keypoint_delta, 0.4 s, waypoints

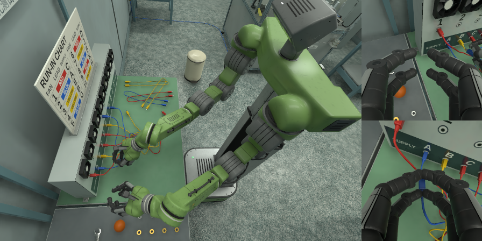R -192 794 310, -60 80 -11, -38 -16 91, 0, tips 18 -4 145, 18 5 145, -18 7 146, -18 -7 145. L -156 723 138, -80 56 23, 27 0 96, 15, tips 18 16 146, 18 -16 147, -18 -16 147, -18 16 146. Base. Camera 941, 9 82 56, 99 -11 0

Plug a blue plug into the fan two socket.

R487503496446453518459459521t500530478i500458465m500458465r500541467 L500500500501500504498500496t500500501i500500500m500500500r500500500 B500500500
